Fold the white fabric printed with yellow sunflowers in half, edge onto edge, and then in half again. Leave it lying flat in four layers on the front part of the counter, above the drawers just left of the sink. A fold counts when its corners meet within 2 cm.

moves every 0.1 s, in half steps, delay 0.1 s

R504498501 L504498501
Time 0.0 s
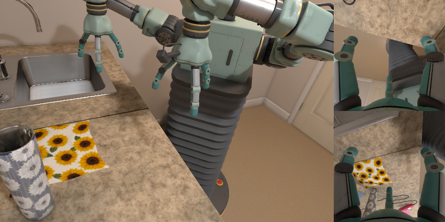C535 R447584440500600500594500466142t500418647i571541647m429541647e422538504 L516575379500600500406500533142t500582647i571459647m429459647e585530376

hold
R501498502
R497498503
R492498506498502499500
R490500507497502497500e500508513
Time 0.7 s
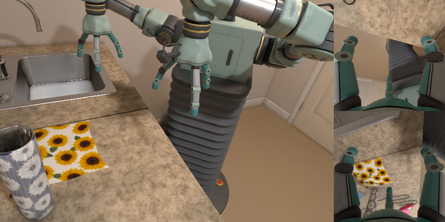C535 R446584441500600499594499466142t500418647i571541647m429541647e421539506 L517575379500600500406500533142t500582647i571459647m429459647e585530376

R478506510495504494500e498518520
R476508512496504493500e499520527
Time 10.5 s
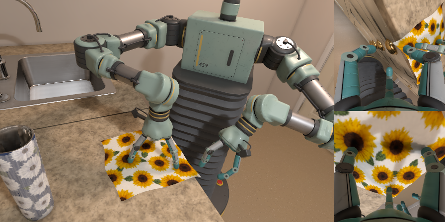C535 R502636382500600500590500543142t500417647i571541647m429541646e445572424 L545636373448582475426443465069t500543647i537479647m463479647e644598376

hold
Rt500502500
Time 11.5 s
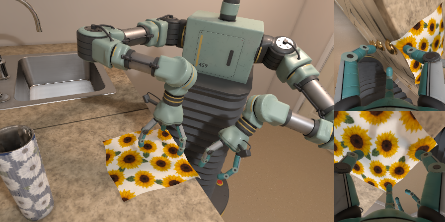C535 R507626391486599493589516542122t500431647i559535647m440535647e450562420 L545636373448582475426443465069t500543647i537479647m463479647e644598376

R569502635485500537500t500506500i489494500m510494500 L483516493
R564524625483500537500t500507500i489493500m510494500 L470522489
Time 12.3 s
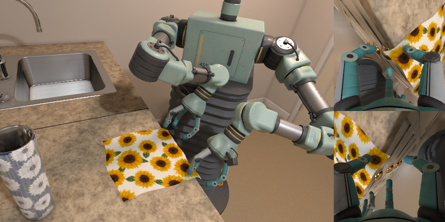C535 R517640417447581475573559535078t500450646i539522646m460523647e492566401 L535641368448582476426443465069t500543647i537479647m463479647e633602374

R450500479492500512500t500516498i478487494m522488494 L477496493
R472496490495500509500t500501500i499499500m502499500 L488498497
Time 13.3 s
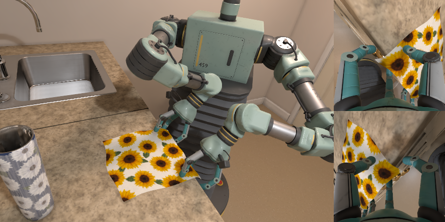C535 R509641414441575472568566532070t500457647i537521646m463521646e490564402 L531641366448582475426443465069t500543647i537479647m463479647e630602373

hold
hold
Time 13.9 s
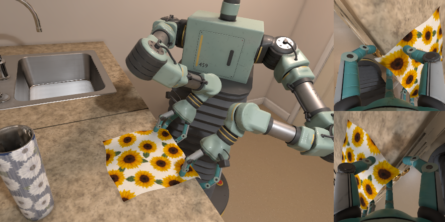C535 R509641414441575472568566532070t500457647i537521646m463521646e489564402 L531640367448582475426443465069t500543647i537479647m463479647e630602373

R507476504t500512500i490494500m510494500e502476501 L508482502t500488500i489506500m511506500
R509474505t500512500i490494500m510494500e504472499 L509478505t500487500i489506500m511506500
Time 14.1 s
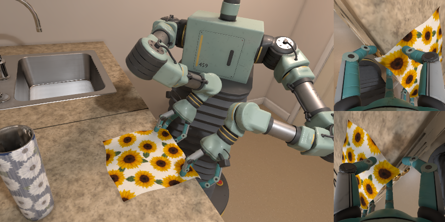C535 R509640414441575472568566532059t500463647i532519646m467519647e490562402 L531640367448582475426443465057t500537647i532482647m468482647e630601373

R507474506t500512500i490494500m510494500 L507476506t500487500i489506500m511506500
R507476506t500512500i490494500m510494500 L507474506t500498499i497502499m503502499
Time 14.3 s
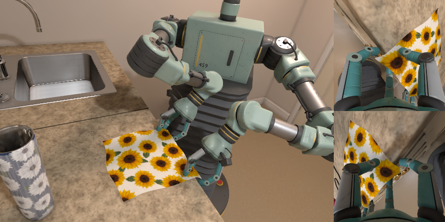C535 R510639414441575472568566532048t500469647i528516646m472516647e491561402 L532639367448582475426443465046t500531647i527484647m473485647e631601373

R505480506t500512500i490494500m510494500 L505478506t500494498i492505497m508505497
R503484505t500505500i496498500m504497500 L505482506t500495500i495503500m505503500
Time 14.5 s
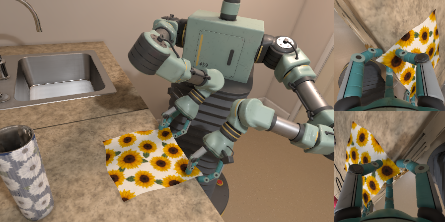C535 R510636414441575472568566532034t500476647i522513646m478513647e491559402 L532637367448582475426443465034t500524647i522487647m478487647e631599372

R503488503t500505500i496498500m505497500 L503486505t500496501i497502501m503502501
R503492503t500505500i496498500m505497500 L503490505t500497501i498501501m502501501
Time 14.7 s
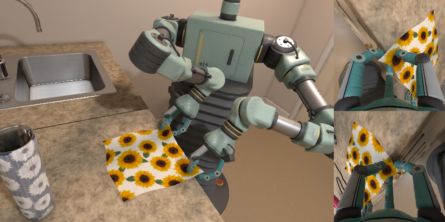C535 R511635414441575472568566532022t500482647i517510647m482510647e492558402 L533635367448582475426443465027t500522646i519489646m481489646e631598372

Lt500495500i496502500m504502500
Rt500505500i496498500m505497500 Li495503500m505503500
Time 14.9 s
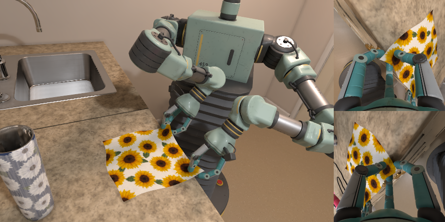C535 R511635414441575472568566533019t500484647i516509647m484509647e492558402 L533635368448582475426443465025t500521647i518490647m482490647e632598372

Rt500504500i496498500m505497500 Lt500495500m505502500
Rt500505500i496497500m505497500 Lt500495500i495503500m505503500
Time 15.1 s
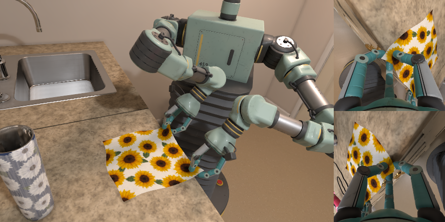C535 R511635414441575472568566533013t500487647i514508647m487507647e492558402 L533635368448582475426443465019t500517647i515491647m485491647e632598372

Rt500505500i496497500m505497500 Lt500495500i495503500m505503500
Rt500505500i495497500m505497500 Lt500495500i495503500m505503500
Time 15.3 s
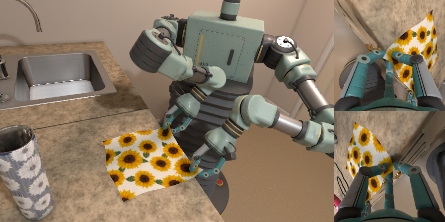C535 R511635414441575472568566532007t500490647i512507647m490506647e492558402 L533635368448582475426443465013t500514647i513493647m487493647e632598372

Rt500505500i495498500m505497500 Lt500495500i495503500m505503500
Rt500506499i495497500m506496499 Lt500495500i495503500m505503500
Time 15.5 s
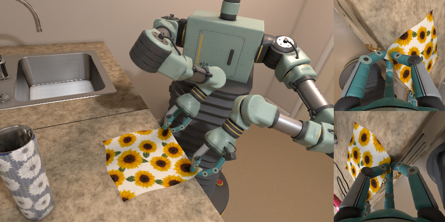C535 R511635414441575472568566532002t500492648i509505647m492505648e492558402 L533635368448582475426443465005t500510647i509495647m491495647e632598372

Rt500508499i494496499m508496498 Lt500495500i495503500m505503500
Rt500504498i493496498m504498498 Lt500494499i494503499m506504499
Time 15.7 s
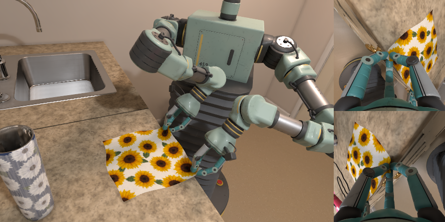C535 R511635414441575472568566532002t500493649i509505648m492505649e492558402 L533635368448582475426443465002t500509647i508495648m492495648e632598372

Rt500507497i494496497m507496496 Lt500493499i493504499m507504499
Rt500511495i489493494m512492493 Lt500494497i494504496m506504496
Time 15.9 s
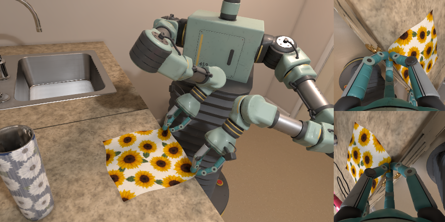C535 R511635414441575472568566532001t500493649i508505649m492505650e492558402 L533635368448582475426443465001t500509648i507495649m493496649e632598372

Rt500514493i486491491m516490491 Lt500490495i489507493m512507493
Rt500515492i484490490m518489489 Lt500486493i484510490m516510490
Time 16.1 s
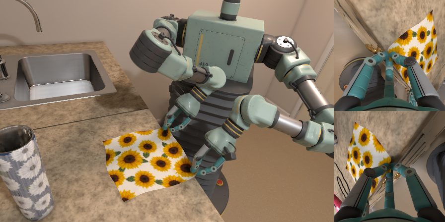C535 R511635414441575472568566532001t500493649i507506649m493505649e492558402 L533635368448582475426443465000t500508649i507495649m493496650e632598372

Ri485489490 Lt500485493i484511490m517510490
hold
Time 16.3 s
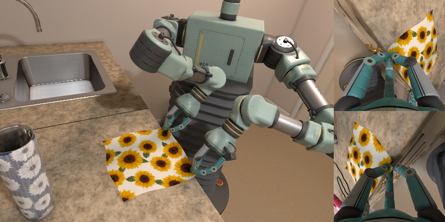C535 R511635414441575472568566532000t500494649i506506648m493505649e492558402 L533635368448582475426443465000t500508648i504495648m494496649e632598372

Lt500486493
hold
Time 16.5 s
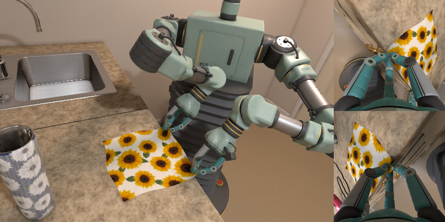C535 R511635414441575472568566532000t500494649i506506648m493505649e492558402 L533635368448582475426443465000t500508649i504495648m493495649e632598372

hold
R494486500502500494500 L494486498503500497500
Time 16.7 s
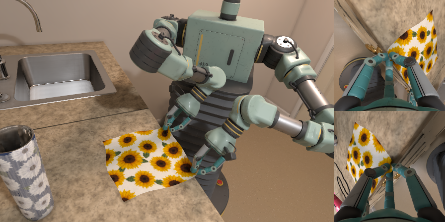C535 R511635414441575472568566532000t500494649i506506648m493505649e492558402 L533635368448582475426443465000t500508649i504495648m493495649e632598372

R486472498503498488500 L487474496504500495500
R472450490508500479500 L474452490505500489500
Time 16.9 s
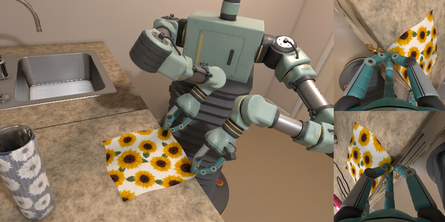C535 R511634414441576472568565533000t500494649i506506648m493505649e492558402 L533634368448582475426443465000t500508649i504495648m493495649e632598372

R458436486512500472500 L460436486506502485500
R447426481514500467500 L451426484507500483500
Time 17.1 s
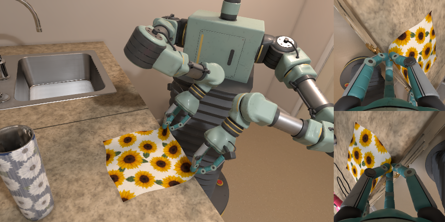C535 R510632414444579473571562534000t500494649i506506648m493505649e486555404 L532632367450583476425445464000t500508649i504495648m493495649e629595370

R440426476514500465500 L444424479509500482500
R433434472514500465500 L436432475509500482500
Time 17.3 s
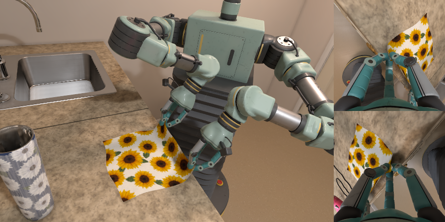C535 R506626412451584477576554536000t500494649i506506648m493505649e473550409 L529626365454586478422449463000t500508649i504495648m493496649e623590368

R426446468516500465500 L431444472509500482500
R419464464516500465500 L424462467508500481500
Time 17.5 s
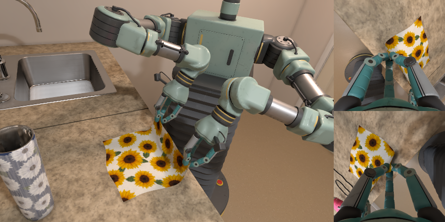C535 R500620409462590481582543538000t500494649i506506648m493505649e453546421 L523620363459589481419455461000t500508649i504495648m493496649e612581365

R414480460516500465500 L418478466508500481500
R412496460514500465500 L414496465508500481500
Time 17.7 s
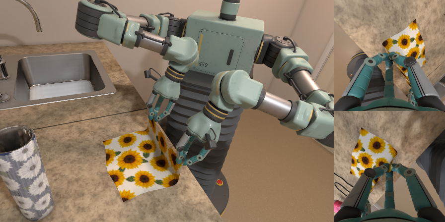C535 R494617407471595486585533540000t500494649i506506648m493505649e442547431 L517617360464592483417460460000t500508649i504495648m493496649e604577365

R412510460514500467500 L415508463508500481500
R417524463514500467500 L421524464507500483500
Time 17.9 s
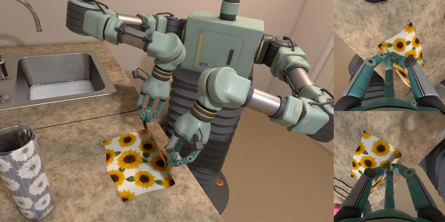C535 R487617403480597490588522542000t500494649i506506648m493505649e434551439 L510617357469594486415466459000t500508649i504495648m493496649e595574365

R421536464516500467500 L427536466507500483500
R428550467516500465500 L434550470507500483500
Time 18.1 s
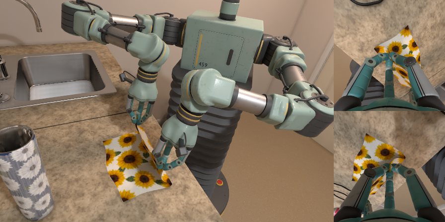C535 R482619401487599493589515542000t500494649i506506648m493505649e431552443 L505618355473595487414470459000t500508649i504495648m493496649e590573366

R436558471516500467500 L441556473507500483500
R445562474513500468500 L448558477507500483500
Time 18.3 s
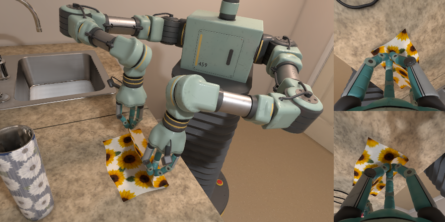C535 R476622398496600498590504543000t500494649i506506648m493505649e428557448 L499622352477597490413475458000t500508649i504495648m493496649e582573368

R452558478512500472500 L456556481506500485500
R465546484509500478500 L467544486505500489500
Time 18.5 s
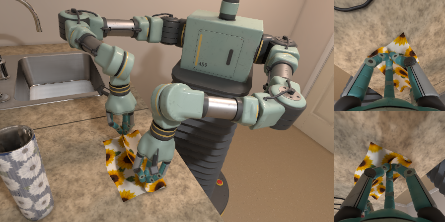C535 R471627396505600502590494543000t500494649i506506648m493505649e426561450 L495627350482598492411481458000t500508649i504495648m493496649e574574371

R476532489506500485500 L479530492
R489516495 L491516495
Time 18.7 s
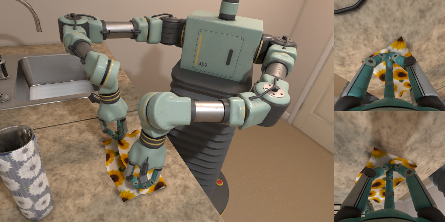C535 R468632395513599505590486542000t500494649i506506648m493505649e425565452 L491632349486599494411485458000t500508649i504495648m493496649e567575375

R496506499501500496500
L502500501500500500500
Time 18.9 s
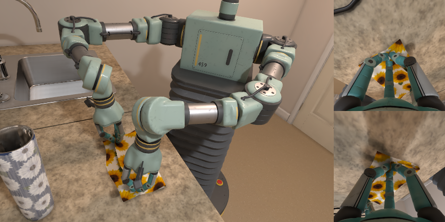C535 R466634394516599507589483542000t500494649i506506648m493505649e425566452 L490634348487599495411486457000t500508649i504495648m493496649e564575376

L503498503
hold
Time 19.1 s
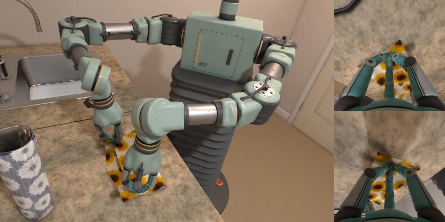C535 R466634394517598507589482542000t500494649i506506648m493505649e425567452 L490634348487599495411486457000t500508649i504495648m493496649e563575377

hold
hold
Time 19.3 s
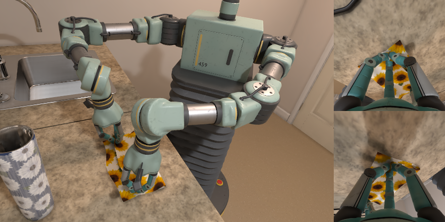C535 R466634394517598507589482542000t500494649i506506648m493505649e425567452 L489634348488599495411486457000t500508649i504495648m493496649e563575377

R504496501
R506494500 L508496500
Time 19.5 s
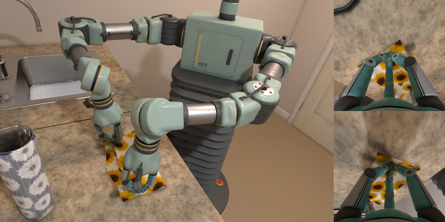C535 R466635394517598507589482542000t500494649i506506648m493505649e425567452 L489634348488599495411486457000t500508649i504495648m493496649e563575377

hold
hold
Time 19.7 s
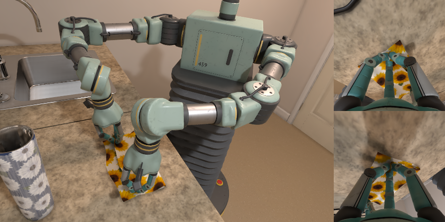C535 R466634394517598507589482542000t500494649i506506648m493505649e425567452 L490634348488599495411486457000t500508649i504495648m493496649e564575376

hold
hold
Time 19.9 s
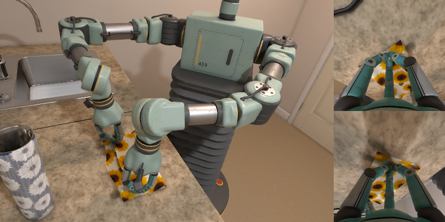C535 R467634394517598507589482542000t500494649i506506648m493505649e425567452 L490634348487599495411486457000t500508649i504495648m493496649e564575376

R504498501501500502500t500513493i487490491m516490490 Lt500487493i487510491m515510490
R502498501501500504500t500508495i492492494m511493493 L501498502498500501500t500491495i492507494m510507493
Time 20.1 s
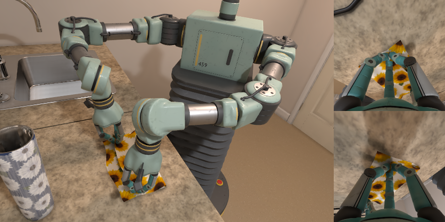C535 R467634394517598507589482542000t500494649i506506648m493505649e425567452 L490634348487599495411486457000t500508649i504495648m493496649e564575376

R495498496499500510500t500495497i503499497m498500496 L494496498494500507500t500504498i505500498m498499497
R484496491494500515500t500499498i500497498m501499497 L485494494492500514500t500500498i502502498m501501497
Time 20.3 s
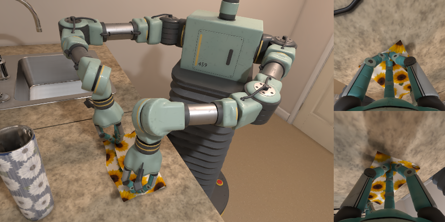C535 R467634394516598507589482542000t500494649i506506648m493504649e425567451 L490634348487599494411486457000t500508649i504495648m493496649e564575376

R473496486490500520500t500492498i508502499m493504498 L474492488490500520500t500508498i510497499m493496498
R465494484489500522500t500495499i506501500m496503499 L467492486489500522500t500503499i506498500m496498499
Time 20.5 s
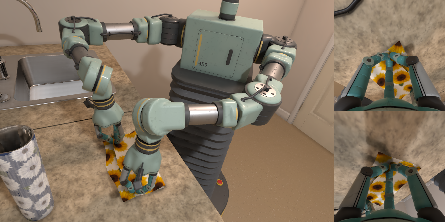C535 R465634393512599506590487542002t500491647i507505646m492504647e425565451 L488634347484598492411482458002t500510647i507495646m493496647e565577376

R459494482490500520500t500487500i512506500m489506500 L461492483490500520500t500511499i511494500m489494499
R459492482493498517500t500487500i512507500m488507500 L459492482493500517500t500513500i512493500m488493500
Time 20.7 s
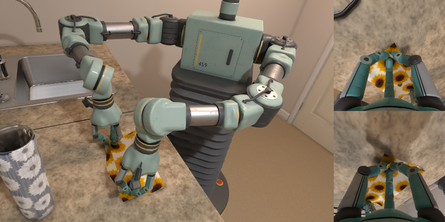C535 R463634392507600503590492542009t500487646i511506646m489506646e425565451 L486633346479597490412477458009t500514646i511494646m490494646e565577376

R459484482m490506501 L461482483
R465472484t500498500i503502500m497502500 L467470486
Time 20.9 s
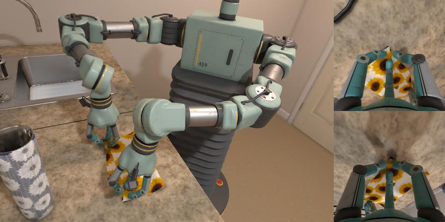C535 R459634390502600501590497543024t500479646i517509646m483510646e425564451 L482633344474596487413472459022t500520646i516491646m484491646e564578376

R477462487499492502500t500493500i507504500m493504500 L478446489
R492456493499482502500t500485500i513508500m487508500 L497428497498500499500t500504500i504498500m495497500
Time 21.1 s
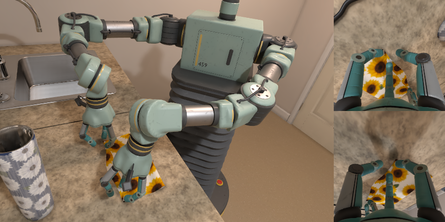C535 R456633388500600501590500543033t500475646i521512646m479512646e425563451 L479632343473595487414470459034t500526646i522487646m479488646e561577378

R507452496499470502500t500479500i518511500m482510500 L532416505501500498500t500512500i511494500m489494500e517460484
R521450494499460502500 L569416512501500496500t500520500i518490500m482490500
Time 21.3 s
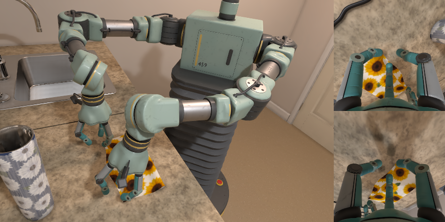C535 R454630388500600500589500546044t500469646i526515646m474515646e425561451 L477627342473595487414470459037t500527646i523487646m477487646e559574379

R536458485500454500500i508505500 L608434515502500494500t500525500i522487500m478487500
R548468477500452500500m496502500 L630454517504500495500t500526500i524486500m476486500
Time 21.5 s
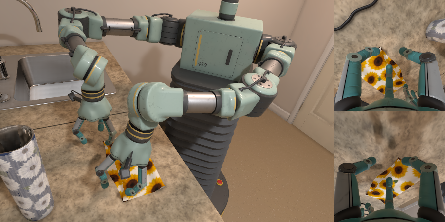C535 R455626387500600500584500554069t500456646i537521646m464521647e426559451 L481620343473596487414470459057t500537647i531482647m469482646e563571377

R556482473500452500500 L642470520504500495500t500526500i524486500m476486500
R561492470500452500500 L646480522504500495500t500527500i524486500m476486500
